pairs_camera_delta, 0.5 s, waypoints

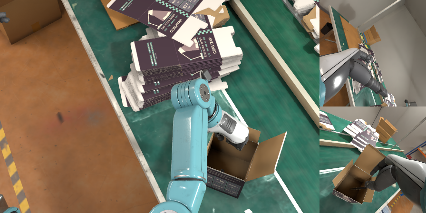R 173 85 1157, 3 40 92, 89 40 -20, 14, tips 15 27 125, 16 67 125, 7 45 70. L -422 -195 1172, 98 2 -21, -17 69 -71, 96, tips 15 12 123, 21 -106 124, 4 -106 125. Camera 1289, 0 -50 -87

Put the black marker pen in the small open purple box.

R: position x=-60 y=-48 z=-53 rotation rx=+7.7 ry=+12.7 rz=+3.0 grip=+14 thumb thumb_x=+0 thumb_y=-10 thumb_z=+0 index index_x=+0 index_y=+9 index_z=+0 middle middle_x=-1 middle_y=-2 middle_z=+4 | L: position x=+0 y=+0 z=+0
